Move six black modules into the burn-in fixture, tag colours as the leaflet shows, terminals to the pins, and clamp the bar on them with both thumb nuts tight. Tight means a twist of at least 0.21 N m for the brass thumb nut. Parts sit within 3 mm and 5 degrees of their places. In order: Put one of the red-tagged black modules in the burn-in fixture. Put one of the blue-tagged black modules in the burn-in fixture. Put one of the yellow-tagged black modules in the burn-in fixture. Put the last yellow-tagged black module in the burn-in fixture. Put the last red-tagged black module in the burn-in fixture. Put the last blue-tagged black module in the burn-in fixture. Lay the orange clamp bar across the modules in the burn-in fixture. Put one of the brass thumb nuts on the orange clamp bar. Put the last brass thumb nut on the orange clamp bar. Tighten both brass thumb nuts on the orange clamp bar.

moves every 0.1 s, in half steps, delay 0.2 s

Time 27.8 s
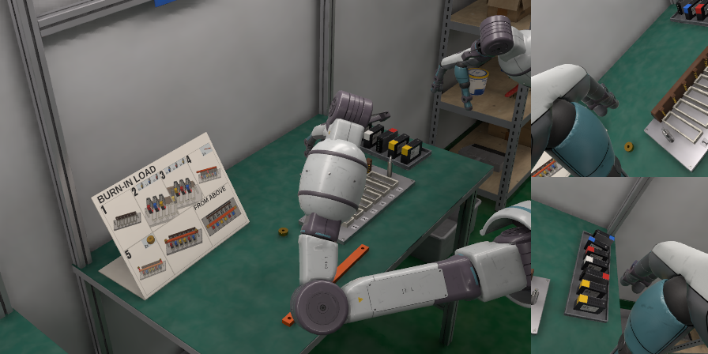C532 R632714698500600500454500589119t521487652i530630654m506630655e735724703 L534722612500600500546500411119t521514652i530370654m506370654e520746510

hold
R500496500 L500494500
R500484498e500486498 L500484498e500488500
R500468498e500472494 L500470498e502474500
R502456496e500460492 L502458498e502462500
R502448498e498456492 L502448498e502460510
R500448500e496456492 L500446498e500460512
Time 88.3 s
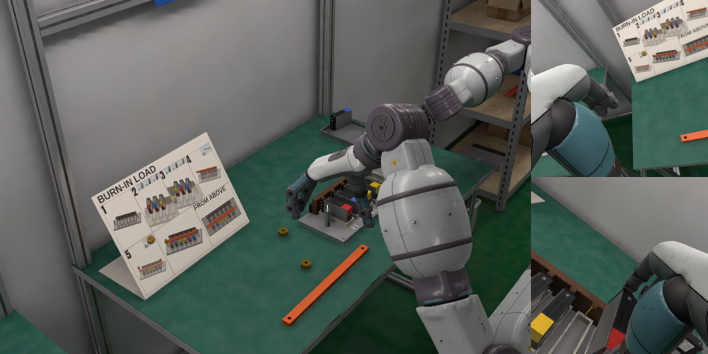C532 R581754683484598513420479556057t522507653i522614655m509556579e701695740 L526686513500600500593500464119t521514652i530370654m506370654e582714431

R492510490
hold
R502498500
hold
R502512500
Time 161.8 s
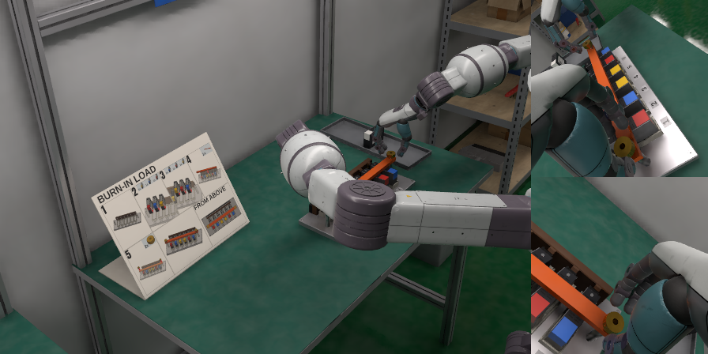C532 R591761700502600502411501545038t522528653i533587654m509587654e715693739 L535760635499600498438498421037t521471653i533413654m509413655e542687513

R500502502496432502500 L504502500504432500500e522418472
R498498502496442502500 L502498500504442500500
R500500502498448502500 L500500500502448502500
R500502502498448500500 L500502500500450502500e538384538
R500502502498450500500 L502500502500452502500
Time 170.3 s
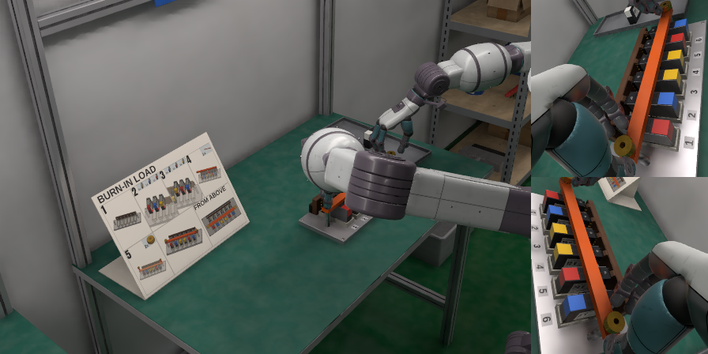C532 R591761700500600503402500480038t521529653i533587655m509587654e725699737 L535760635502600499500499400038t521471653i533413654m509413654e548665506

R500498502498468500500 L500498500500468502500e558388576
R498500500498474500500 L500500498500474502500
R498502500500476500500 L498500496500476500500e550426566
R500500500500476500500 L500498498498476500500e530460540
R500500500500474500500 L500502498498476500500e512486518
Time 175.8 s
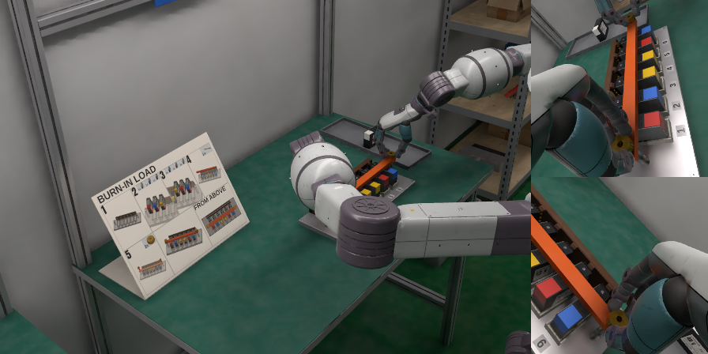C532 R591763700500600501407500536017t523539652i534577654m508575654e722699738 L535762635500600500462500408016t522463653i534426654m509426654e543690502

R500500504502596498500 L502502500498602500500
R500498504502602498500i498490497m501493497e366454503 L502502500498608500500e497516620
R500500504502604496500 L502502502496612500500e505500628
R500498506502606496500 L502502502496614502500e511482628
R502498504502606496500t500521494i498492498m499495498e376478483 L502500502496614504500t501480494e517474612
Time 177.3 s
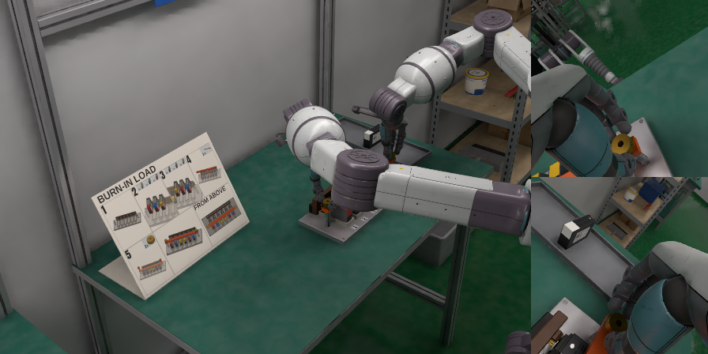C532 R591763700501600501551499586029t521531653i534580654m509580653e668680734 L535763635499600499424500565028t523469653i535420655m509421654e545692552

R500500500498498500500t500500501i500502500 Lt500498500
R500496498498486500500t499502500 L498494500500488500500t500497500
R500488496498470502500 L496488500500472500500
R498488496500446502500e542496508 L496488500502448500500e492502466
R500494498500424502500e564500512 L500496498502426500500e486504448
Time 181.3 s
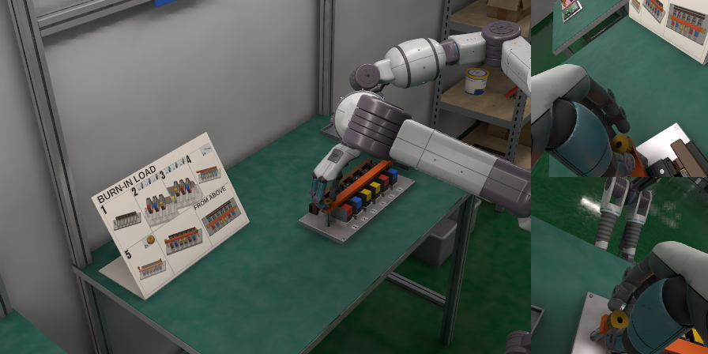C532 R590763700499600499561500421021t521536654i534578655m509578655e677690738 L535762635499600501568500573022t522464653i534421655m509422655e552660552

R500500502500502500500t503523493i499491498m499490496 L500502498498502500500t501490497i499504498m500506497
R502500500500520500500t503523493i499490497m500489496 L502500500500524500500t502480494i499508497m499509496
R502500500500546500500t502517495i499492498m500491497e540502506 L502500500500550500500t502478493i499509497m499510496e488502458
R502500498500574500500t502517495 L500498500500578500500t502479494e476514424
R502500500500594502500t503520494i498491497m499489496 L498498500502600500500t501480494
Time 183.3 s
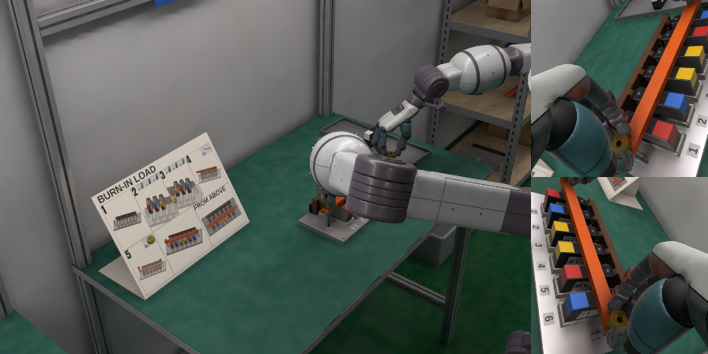C532 R591763700500600501401500489017t520538653i534576655m508576654e725700737 L535763635500600500511500401016t523462652i533425654m508425654e548666504

R500500502502552500500 L498500502500558498500
R500502502502558498500e484494504 L498500504500564498500e486572526
R498502502500570498500e446476508 L498500502500576498500
R498502502500580498500t504521493i498488496 L498500502500586498500
R498502502502590498500 L498500504498596498500e490546592
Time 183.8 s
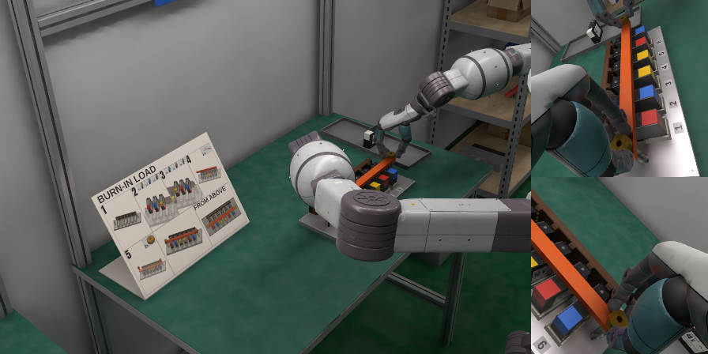C532 R591763700500600500408500538017t520539653i534577655m508575654e722699738 L535763635500600500457500410016t522462652i533425654m508425654e543687504

R498502500502596498500 L498500504498604498500e493532612
R498502502502602498500e364458501 L500500504498610500500e499518622
R500502502502604496500 L500500504496614500500t498481494e507508628
R500502502502606496500 L500500504496614502500e513496624
R500502502500604496500t503519494i498492497m500493497 L502500504496612502500t499485495i499507497m500507497e517490612
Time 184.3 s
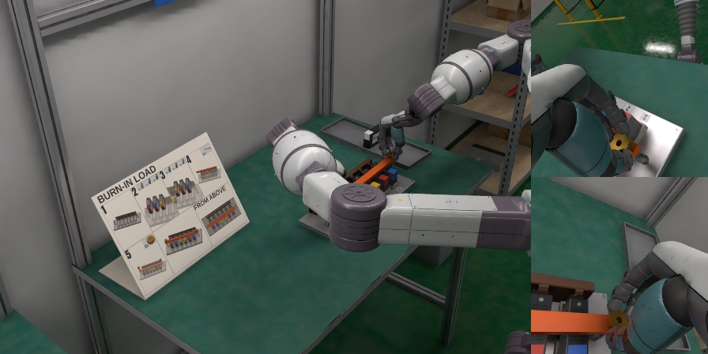C532 R591763700499600499468501595017t521537653i535575654m508574654e697690740 L535763635500600501402500479016t522461652i533425654m508424654e541698526

R500502502500594496500t501507498i499497499m500498499e404470480 L502500504496602502500t500494499i500503499m500503499
R500500502500578494500t501500500i500501500m500501500e424460478 L502500504496586502500t501500500i500499500m500501500e518464574
R500500500500548494500t501500500 L502498502496552502500t501501500m500499500e514456544
R500500500500520496500t501500500i500502500m500501500 L502498502496520502500i499499500
Ri500502500m500501500 Lt499500500m500499500
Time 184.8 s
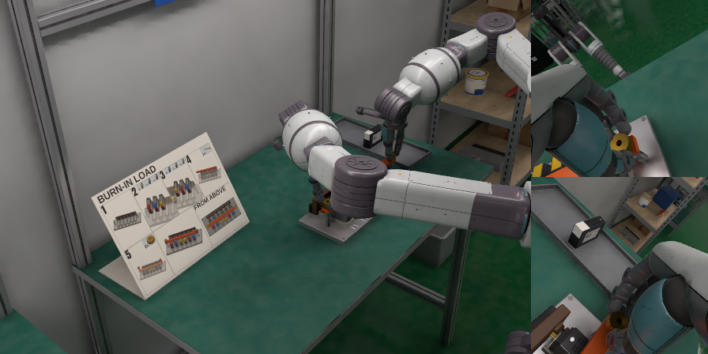C532 R591763700500600499547501588020t519535653i534575654m508575654e671683736 L535763635500600501422500562019t522463653i534423654m508424654e544695550

Rt501499500i500503500m500503500 Lt499502500i500498500m500497500
Rt501495499i500507500m500508500 Lt499506500i500493500m500492500
Rt502492499i500509500m500510500 L500500500t499509500i500490500m500491500
R500502500t501494500 L498500498t500505500i500493500m501494500
R498502498t501499501
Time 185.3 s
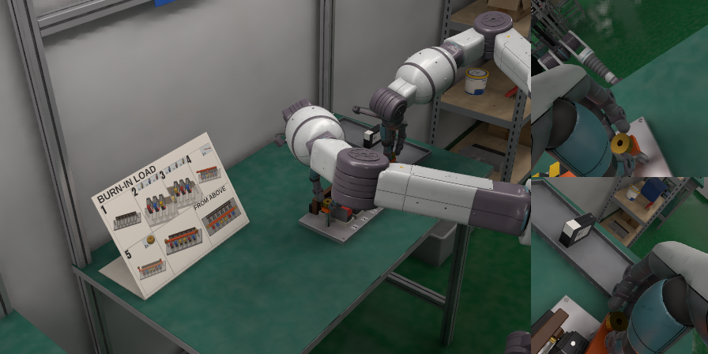C532 R591763700501600499551500586030t520531653i534581654m508581654e668682735 L535763635500600499424500565030t521468653i533418654m508417654e545692553

Rt500501501i499501501 L498500498
Rm501501500
hold
hold
R502490500500484502500 L500490500500486500500
R502482500502466502500e530490506 L502484500502468500500
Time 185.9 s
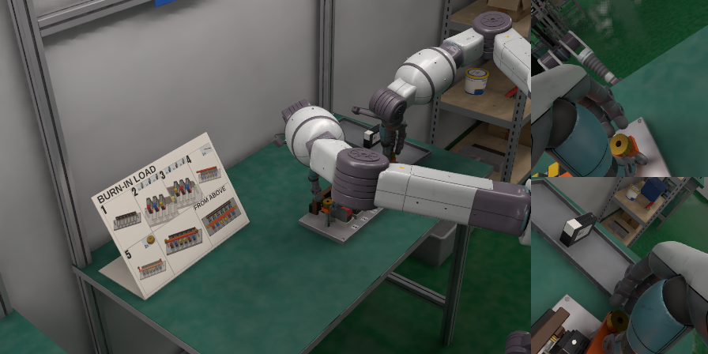C532 R590763700501600499551500586038t521528653i533587655m509587654e668682735 L535763635500600499424500565038t521471653i533413654m509413654e545692552

R502484500502442502500e548490508 L502486500502442500500e490502464
R502494498500420500500e570502514 L502494500502422498500e486504444
R502500500498404500500 L498500498502404498500
R500502502498394502500e624528519 L500500500502394498500e482502402
R502500500500392502500 L500498500502394498500
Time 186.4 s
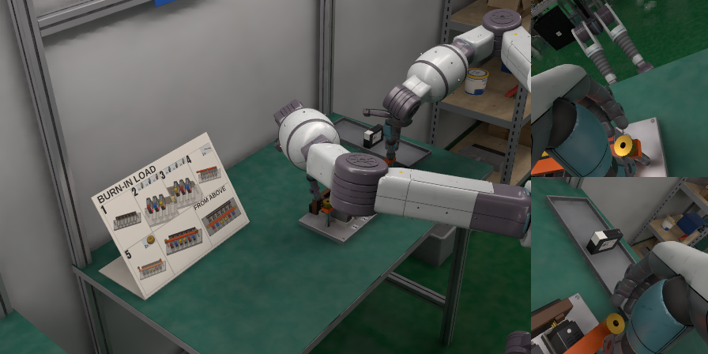C532 R591761700501600500514500599038t521528653i533587655m509587654e677681737 L535761635499600500405499532038t521471653i533413654m509413654e543692545

R502498500500396504500 L500496498502396500500e495486386
R502500500498402504500 L500500498504402498500e498480396
R500500502498408504500 L500498498504410498500
R502500502498414502500 L500500498504416500500e508462416
R500500502496420502500 L500498500504420500500
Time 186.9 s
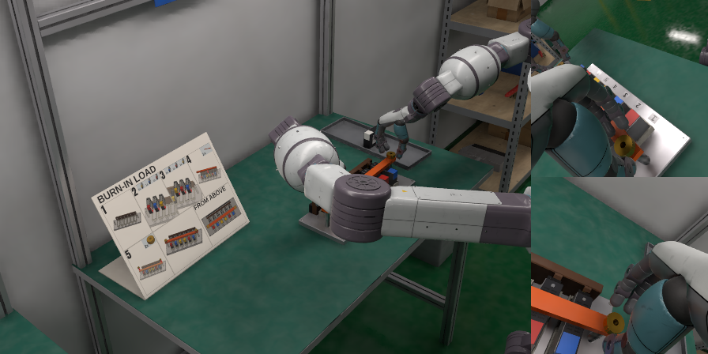C532 R591761700502600501428501570038t521528653i533587655m509587654e708690740 L535761635499600498418498443038t521471653i533413654m509413654e541689520

R500500502496424504500 L500498500504424500500e516438450
R500502502496428504500 L502502498504428500500e520424470
R500500504496436502500 L500498500504436502500
R500500502498444500500 L502498500502444502500e530398510
R498500502498446500500 L500498502502448500500e538382534
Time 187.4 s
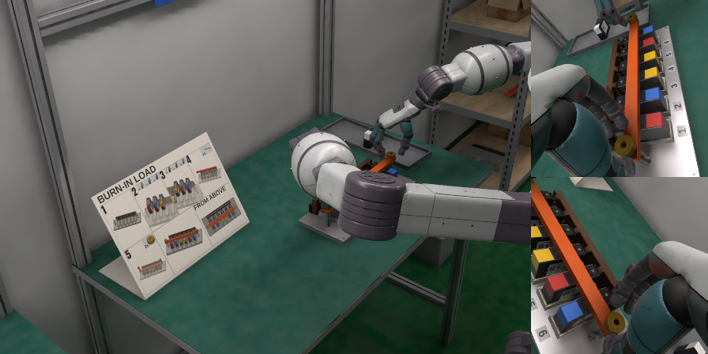C532 R591761700501600501400500505038t521528653i533587655m509587654e725698738 L535761635500600499475499403038t521471653i533413654m509413654e545674505

R498500502498448500500 L500500500502450500500
R500500502496458500500 L500500500500458502500
R500500502498468500500 L502500500500468502500
R500500500498474500500 L502498500500474502500e560404582
R500502500498476500500 L500498498498476502500e550428566
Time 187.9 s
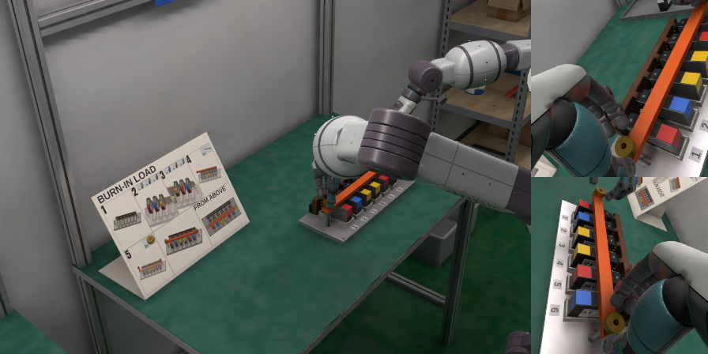C532 R591761700500600501409500458038t521528653i533587655m509587654e723698738 L535761635501600500521500402038t521471653i533413654m509413654e555645515

R500502500500476500500e484502504 L500500498498476502500e532458542
R498500500500474500500 L500500498500474500500
R498500498500474498500 L498500500500474500500
R498498498500474498500 L496500500500474500500e478530472
R500500498500464498500 L500500500500464500500e468546466
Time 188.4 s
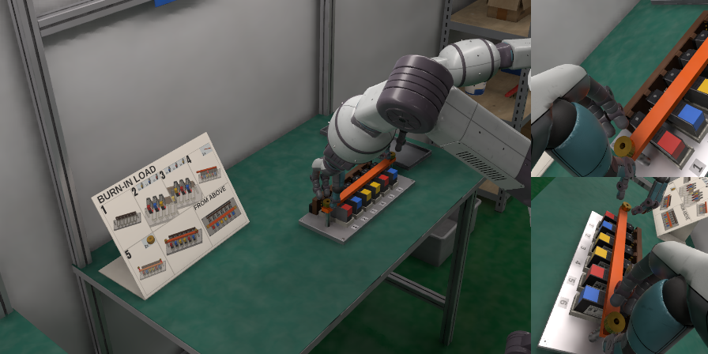C532 R591761700500600500422500438038t521528653i533587655m509587654e719697739 L535761635500600500543500410038t521471653i533413654m509413654e564631528

R500502502500444500500 L500500500500444500500
R498500502500428500500 L500498502500428502500
R500502502500414498500 L500500502500414502500e502502556
R500502502500400498500 L502502502498402502500e514490590
R498504500500394498500 L500502502498396502500e504512592
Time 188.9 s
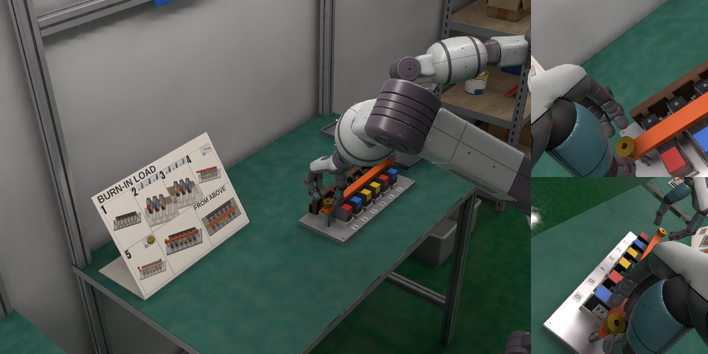C532 R591760700499600501454500411038t521528653i533587655m509587654e709695740 L535760635501600500577500436038t521471653i533413654m509413654e559639523

R498506500502394496500e382480493 L502502504498396500500e480552574
R496510498502406496500t500504500i500495500m500497501 L502506500498396500500e456600556
R496508498502426496500t500508500i500492500m500494501 L500508498496392500500e450624552
R498508500502452496500t500510500m500491500 L502514498496402498500t500497500i500501500m500502500e468602558
R500504502502478498500t500505500i500493500 L504512502496424498500t500494500i500505500m500506500
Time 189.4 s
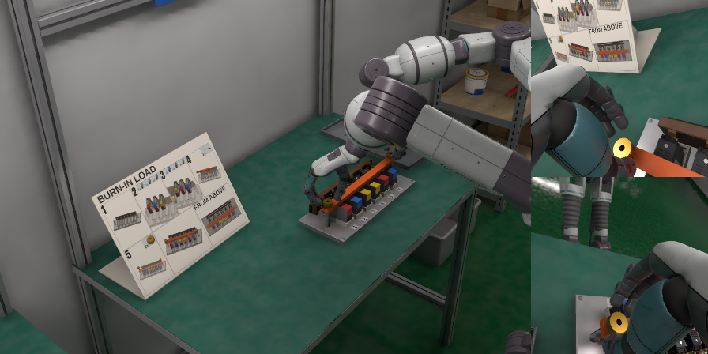C532 R591762700498600499542500409036t521529653i533585655m509587654e683691739 L535760636500600502597500522038t521471653i533413654m509413654e555649541

R504502500502494498500t500505500i500497500m500494500 L506508502496452500500t500491500i500508500m500509500
R504500500t500503499i500496499m499499500 L506504502496478500500t500490500i500510500m500510500
Rt502512497i499494498m499496498 Lt500504500i500506500m500505500
Rt503520494i499492497m499492496 Li500504500m500499500
Rt503524492i498490496m500490495 Lt500496499i500499500m500502499
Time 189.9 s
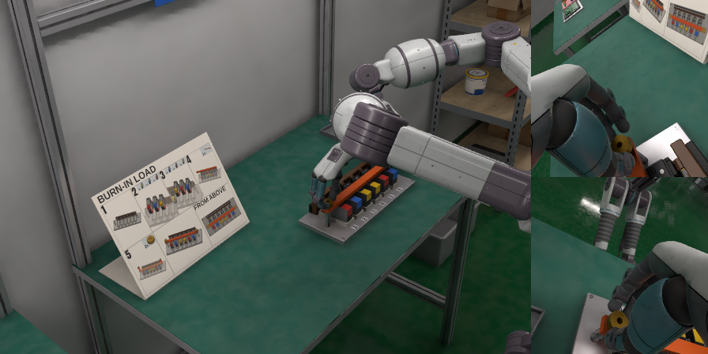C532 R590763700500600500561500421020t521537654i534577655m509578655e677690738 L535762636499600500568500573022t522464653i533421654m509422654e551664551

Rm500491496 Lt501485497i499503499m499506498
Rt503524492i498489497m500490496 Lt502477494i499507497m499510496
Lt502476493i499509497m499511495
Lt502478493m500511495
L502498498
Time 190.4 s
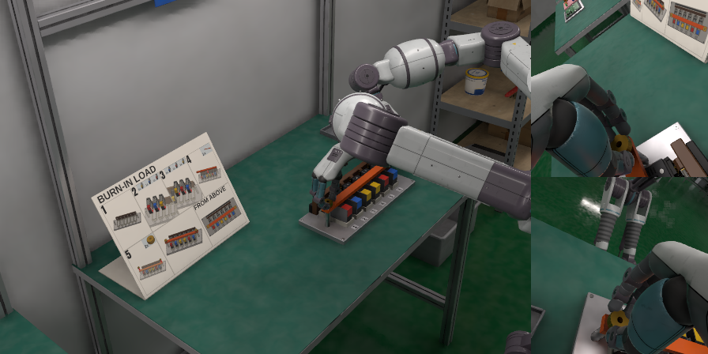C532 R590763700500600500561500420017t521539653i533576654m509576654e676691738 L535763636500600500568500573018t522463653i533424654m509423654e551664551

hold
Lt501479494m499511496
R502498500500502500500 L500498500500502500500
R502498498500524500500 L500498500500524500500
R502500498500550500500 L500498498500552500500e496482460
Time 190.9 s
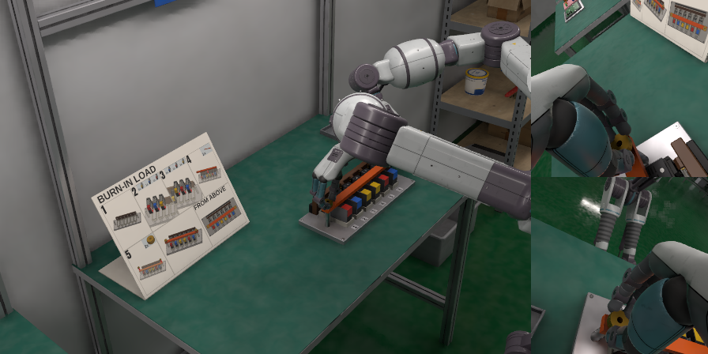C532 R590763700500600500561500420017t521539653i533576655m509576654e676691738 L535763635500600500568500573017t523462653i534425653m509424654e551664551

R502498498500576502500t503522493m499491496e572506510 L500498498502582500500e494476436
R502500500500594502500 L500500500502602500500
R502500500500604502500t503524492m499490496 L500498498502612500500e488488392
R500500500500604502500 L498498498502614500500e491494384
R500500500498600502500 L498500500502610500500t499479493
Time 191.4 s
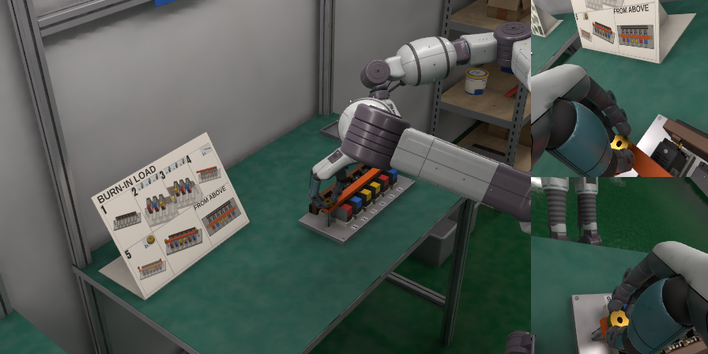C532 R590763700500600501515501401017t521539653i534576655m509576654e689692740 L535763636500600499596500527017t523462653i534425653m508424654e550660539

R500500500498596502500 L498500500502604498500e494512392
R500500500500586504500 L498500500504594498500
R500498500500574504500 L498500500504580498500e502506432
R500498500500566504500 L498500500502572498500e508486460
R498500502500562502500 L498500500502566498500e510480476
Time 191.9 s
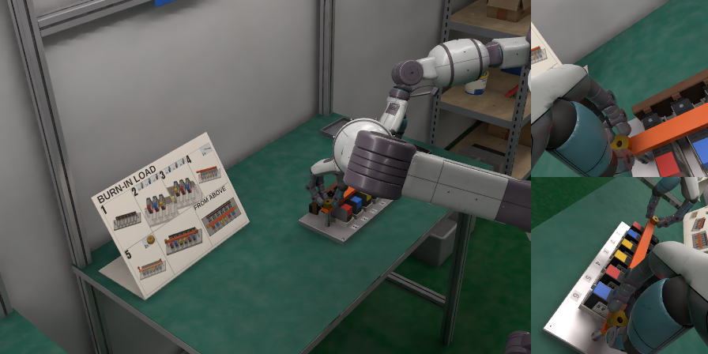C532 R591763700501600501433501426017t521539653i534576655m508576654e714697739 L535763635500600499578499437016t523462653i534425653m508424654e548661514

R498498502500554502500 L498498500502558498500
R498498500500548502500 L498500502502552498500
R498500500500544502500 L496500502502550498500t498480493e484552472
R498498502502544502500 L498498502502548498500e476586462
R498498500502548500500 L498498502502552498500e472618462
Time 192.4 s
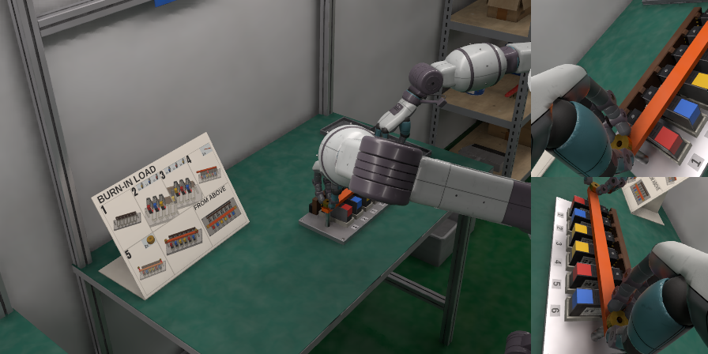C532 R591763700501600500405501470017t521539653i534576655m508576654e724700738 L535763635499600499532499405016t523462653i534425653m508424654e549659507

R498500500500552500500t502523493m500491497 L498500502502556498500e474626476
R498500502500554500500 L498498502502558498500
R500500502502556500500 L498498502500560500500
R500500502502564500500t502522493m500492497 L498500504500570500500
R500500502502572500500t502520494i498490497m500493497e444476508 L498500504500580498500e488558554
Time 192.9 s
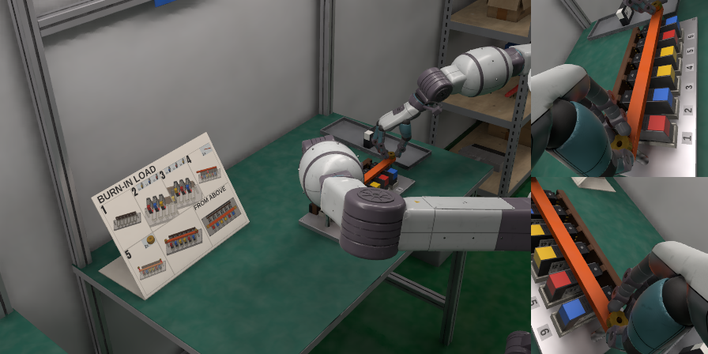C532 R591763700500600499401500514017t522538653i534576655m509576654e724700738 L535763635500600500484500401016t522462653i534425653m508424654e544685500

R498500502500580498500t502519494i498491497 L498500504498588498500
R498500502500590498500t501518494m500493497 L498500504498598500500e492536596
R498502502502598498500m500494497 L500500504498606500500e495524612
R498500502502602498500t501518495e362462499 L500500504498612498500
R500500502502604496500t502520494 L500500504496614500500e509490626
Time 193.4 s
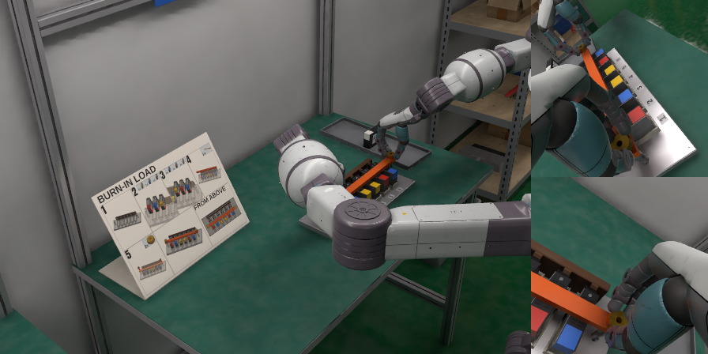C532 R591763700499600498432501573017t522538653i533576655m509576654e709694740 L535763635499600501422500438016t522461652i534425654m508424654e541699515

R500500502502606496500t502523493i499490497m499493497 L502500504496614502500e513482624
R500500502502604496500t502517495i499493498m499495498e382478481 L502498504496612502500t498486496i499506499m500508497e518482610
R500500502500592494500t501505499i499498500m500499500e404460478 L502498504496600502500t499496499i500502500m500502499e520466586
R500500502500574494500t501500500i499501500m501500500e428446476 L502498502496580502500t500501500i500499500m500499500e518456568
R502498500500542496500t501500500i500501500m501501500 L502500502496546502500
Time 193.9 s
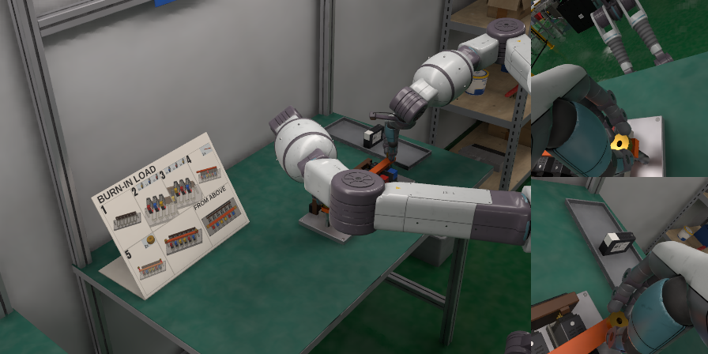C532 R590763700498600500519501598017t521537653i534575654m509575654e677687738 L535763635501600502406500533017t522462653i534425654m508424654e542699543

R502500500t501500500i500502500m500501500 Li500499500m500499500
Rt501500500m500501500 Lt500501500i500499500
R500500500500500498500t501498500i500504500m500504500 Lt500503500i500497500m500497500
Rt501495499i500508500m500507500 Lt500508500i499492500m500490500
Rt501492499i500509500m500509500 Lt499507500i499491500
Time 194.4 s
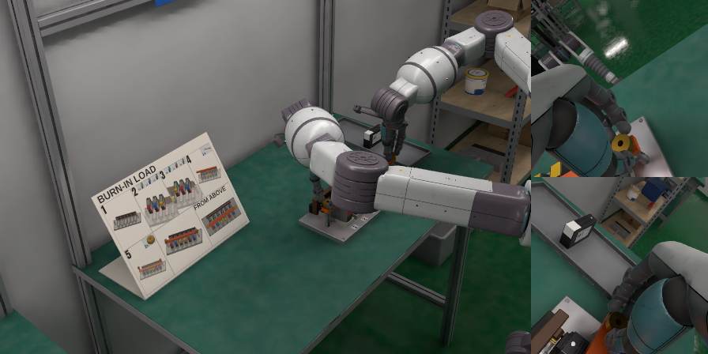C532 R591763700499600500551500586022t520534654i533577655m509577654e668681735 L535763635500600500424500565021t522464653i534422654m508422654e545694552

Rt500496500 Li500494500
hold
Rt500501500 L498500498
hold
hold
